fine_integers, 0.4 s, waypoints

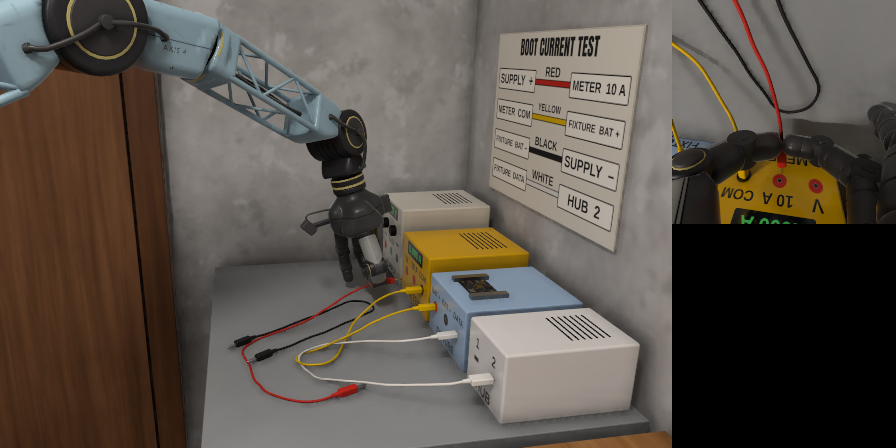R 976 189 852, 20 -16 -97, 34 94 -9, 0, tips 0 -14 158, 30 94 176, 0 8 160, -30 94 176. Camera 390 -631 1261, 50 82 -28, 85 -52 0
97633,18942,85159,4828,28712,-1844,0,0,-1408,15830,3034,9364,17620,0,848,16024,-3034,9385,17647

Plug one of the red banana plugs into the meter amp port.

98778,18543,85211,5248,29127,-1820,27,0,-992,15537,3034,9374,17611,0,154,15622,-3034,9396,17639
